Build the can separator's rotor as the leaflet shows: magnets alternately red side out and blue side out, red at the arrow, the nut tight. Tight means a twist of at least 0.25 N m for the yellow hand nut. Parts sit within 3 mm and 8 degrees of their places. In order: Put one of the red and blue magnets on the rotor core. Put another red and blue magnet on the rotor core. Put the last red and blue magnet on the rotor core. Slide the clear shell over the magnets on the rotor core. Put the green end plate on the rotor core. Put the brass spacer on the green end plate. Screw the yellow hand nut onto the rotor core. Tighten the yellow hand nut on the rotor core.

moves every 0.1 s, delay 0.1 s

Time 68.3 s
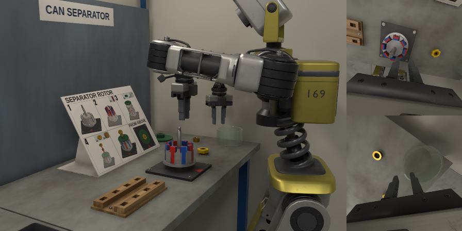C511 R549587637500600500597500525030e620524622 L508563558500600501548499588024e493509488

R500500500 L462487472e487493470
L458499469e487497468
L457505468499500500500
L457506469
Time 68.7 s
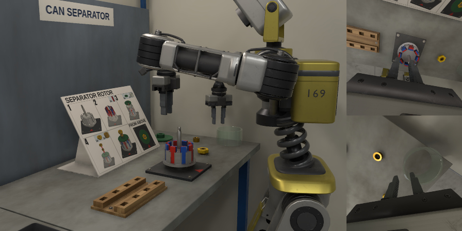C511 R549587637500600500597500525030e619523622 L491559545500600501548499588024e487505475

L457506470
L457506470
L457506469
L458505468
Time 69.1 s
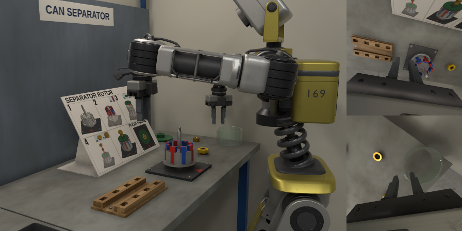C511 R549587637500600500597500524030e620523622 L472561532500600500548500588024e484508462

L460504468e498502478
L464504471e499500482
Re499503500 L472503479
L482503486
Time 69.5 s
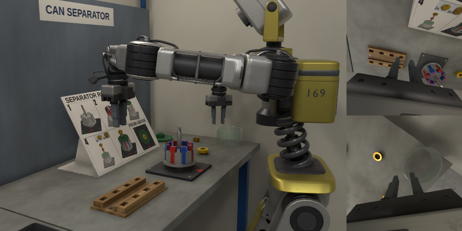C511 R549587637500600500597500524030e620523622 L455563519500600500548500588024e482510453

L491501493
hold
hold
hold
R500508500
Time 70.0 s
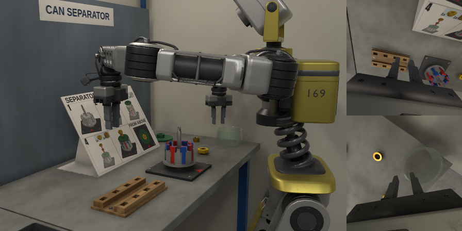C511 R549587637500600500597500524030e620524622 L452564516500600500548500588024e482511451

R499516501
R499519501
R499518500
R500512500500500500500
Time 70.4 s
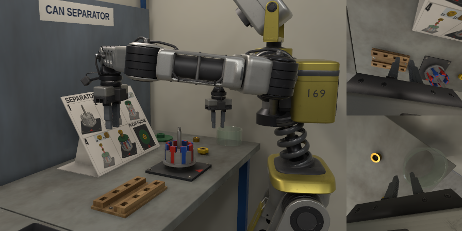C511 R549592637500600500597500525030e618523623 L452564516500600500548500588024e482511451

hold
R500501500
R500500500500500500470
hold
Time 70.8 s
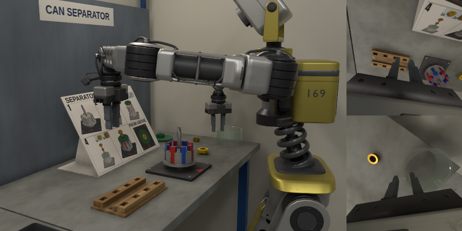C511 R549595638500600500597500525030e618523623 L452564516500600500548500588024e482510451

hold
hold
R500499500
R500492500
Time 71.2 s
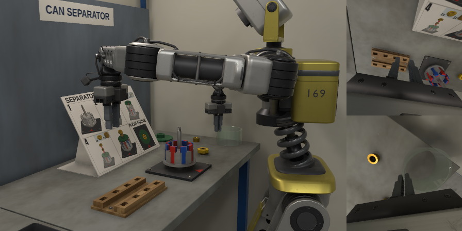C511 R549595638500600500597500524005e618523623 L452564516500600500548500588024e482511451

R499484498
R494477489e499503500
R488472480e494503503
R481471471e487502507
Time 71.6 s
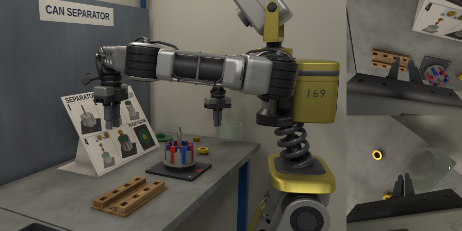C511 R547588634500600500597500524005e618524623 L452564516500600500548500588024e482511451

R476474465
R475475463
R476476462
R476476462
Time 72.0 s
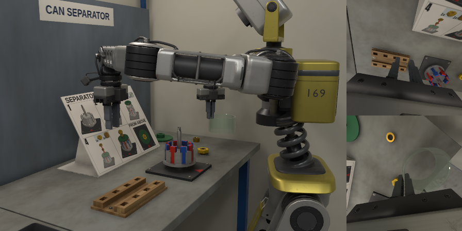C511 R537576619500600500597500524005e610523627 L452564516500600500548500588024e482510451

R475476462
R475476463
R475476464
R477476463
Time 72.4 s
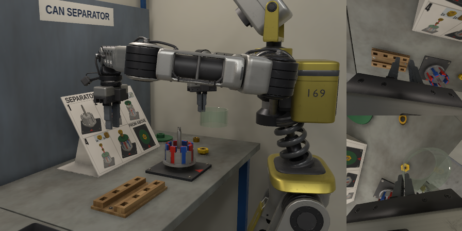C511 R526566603500600500597500524005e594519632 L452564516500600500548500588024e482510451

R478476462
R478475462e452482498
R477475462e451478493
R476475462e452476489
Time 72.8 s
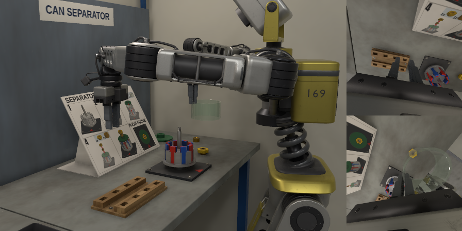C511 R516555586500600500597500524005e572513633 L452564516500600500548500588024e482511451

R476475461
R476476461
R476479461
R474484460
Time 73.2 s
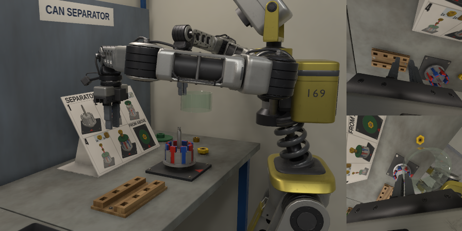C511 R506544569500600500597500524005e551503627 L452564516500600500548500588024e482510451

R472491459
R472503461e464490470
R475515465
R483530477
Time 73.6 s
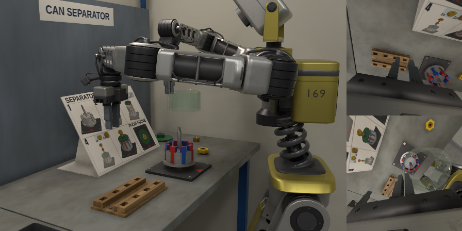C511 R494543552500600500597500524005e533497614 L452564516500600500548500588024e482511451

R491543489
R497548498
R500544501
R500533501
